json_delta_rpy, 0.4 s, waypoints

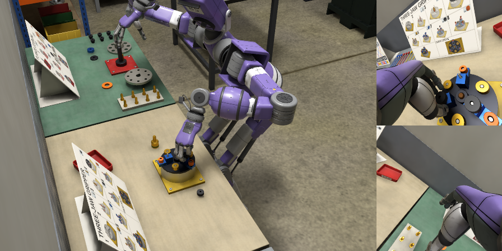R 422 -156 331, 0 0 -100, 100 0 0, 96, tips 15 -12 123, 21 106 124, 4 106 125, -13 107 122. L 427 389 123, -1 0 -100, -82 -58 1, 32, tips 14 -23 124, 23 -71 125, 5 -69 125, -10 -41 60. Base. Camera 888 1447 1211, -32 -70 -64, -90 43 -2

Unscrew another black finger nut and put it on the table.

{"right": {"position": {"x": 0.3, "y": -0.1, "z": -0.1}, "rotation": {"roll": -0.1, "pitch": 0.0, "yaw": 0.0}}, "left": {"position": {"x": 0.4, "y": 0.4, "z": 0.3}, "rotation": {"roll": 0.0, "pitch": -0.3, "yaw": -51.3}, "thumb": {"thumb_x": 0.1, "thumb_y": 0.9, "thumb_z": 0.0}, "index": {"index_x": 0.5, "index_y": 0.5, "index_z": 0.0}, "middle": {"middle_x": 1.0, "middle_y": -0.5, "middle_z": 0.0}, "ring": {"ring_x": 0.2, "ring_y": 1.3, "ring_z": 6.2}}, "base": {"forward": -0.1, "left": 0.0, "turn_left": 0.0}}
